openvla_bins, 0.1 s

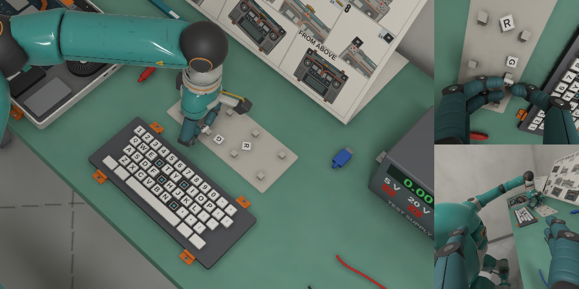R 182 279 861, -73 -57 38, 66 -42 63, 126, tips 0 -75 146, 12 74 147, -12 74 147. L -31 -30 1241, -5 47 88, -43 79 -45, 9, tips 0 14 129, 12 -13 131, -12 -11 130. Base. Camera 1083, 5 -48 -88

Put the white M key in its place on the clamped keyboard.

128 128 128 128 128 128 255 128 128 128 128 128 128 128 128 128 128 128 127 128 128 128 0 128 128 128 128 128 128 128 129 128 128 128 128
